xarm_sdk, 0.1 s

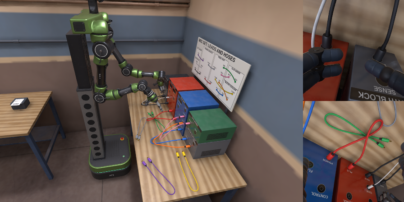R 437 -281 261, 22 22 -95, -71 70 0, 126, tips 0 -75 146, 12 74 147, -12 74 147. L 616 116 159, 18 -4 -98, -13 99 -7, 28, tips 0 23 130, 12 -21 131, -12 -22 131. Base. Camera 155 -1332 1061, 20 80 -56, 98 -21 4
right.set_servo_cartesian([436.9, -281.2, 261.3, -179.9, 18.1, -134.6])
right.set_gripper_position(850)
right.move_thumb(0.0, -75.3, 145.7)
right.move_index(11.5, 73.9, 146.6)
right.move_middle(-11.5, 73.9, 147.0)
left.set_servo_cartesian([615.7, 116.3, 159.1, -176.2, 10.1, -171.6])
left.set_gripper_position(188)
left.move_thumb(0.0, 23.2, 129.7)
left.move_index(11.5, -21.4, 131.1)
left.move_middle(-11.5, -22.0, 130.9)
base.move(0.0, 0.0, 0.0)

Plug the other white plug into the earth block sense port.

right.set_servo_cartesian([437.0, -281.4, 261.3, -179.8, 18.1, -134.6])
right.move_thumb(0.0, -75.4, 145.6)
right.move_index(11.5, 74.0, 146.5)
right.move_middle(-11.5, 73.8, 147.1)
left.set_servo_cartesian([596.1, 171.0, 164.3, -177.6, 9.6, -162.9])
left.set_gripper_position(200)
left.move_thumb(0.0, 23.9, 129.7)
left.move_index(11.5, -23.0, 131.0)
left.move_middle(-11.5, -22.1, 130.8)
base.move(0.0, 0.1, 0.0)
